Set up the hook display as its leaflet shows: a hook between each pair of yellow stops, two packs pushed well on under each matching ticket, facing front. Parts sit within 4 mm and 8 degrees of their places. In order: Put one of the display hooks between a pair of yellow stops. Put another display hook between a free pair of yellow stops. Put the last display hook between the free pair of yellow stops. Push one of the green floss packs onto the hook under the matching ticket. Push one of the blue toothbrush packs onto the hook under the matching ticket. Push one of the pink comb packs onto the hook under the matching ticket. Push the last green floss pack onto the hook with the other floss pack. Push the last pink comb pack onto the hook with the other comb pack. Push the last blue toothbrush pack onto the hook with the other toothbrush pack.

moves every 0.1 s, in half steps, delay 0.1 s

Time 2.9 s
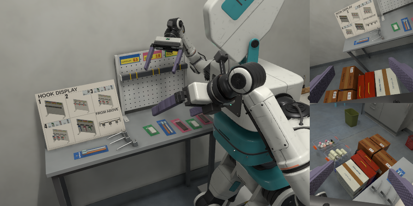C527 R499605537466563430409497541128e558625610 L507596420444560557582532547128e579612344

B518500499
B507500499
B501500496
B499500490
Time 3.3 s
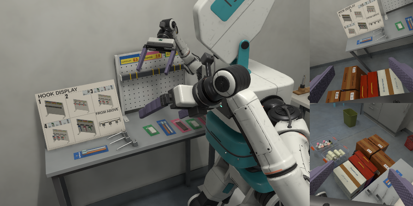C527 R492605535466563430409497541128e549625607 L501596418444560558582533546128e570612342

B500500482
B500500474
L498500501 B500500467
R501500502 B500500460
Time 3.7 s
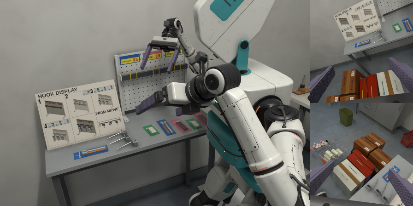C527 R497605541462563432412497547128e556625609 L497596424448560561585533541128e564612343

B501500454
B501500448
B500500442
L501500502 B500500437
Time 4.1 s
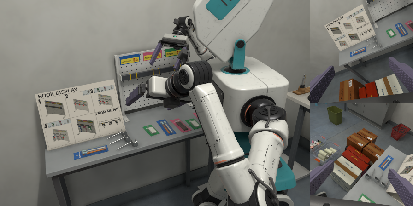C527 R507605554452563439420497559128e575625612 L490596437457560568590533528128e545612347

R503500501 B500500432
B500500428
B500500425
B500500422
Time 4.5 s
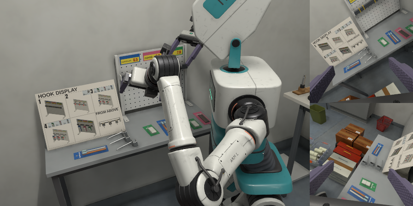C527 R525605569440563450434497575128e603625611 L484596459473560575594533508128e519612359

B500500420
B500500418
B500500418
B500500418
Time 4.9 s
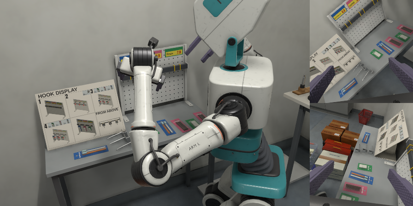C527 R550605582429563467455496589128e635625603 L482596485492560580593533485128e492612379

B500500418
B500500419
B500500422
B500500425
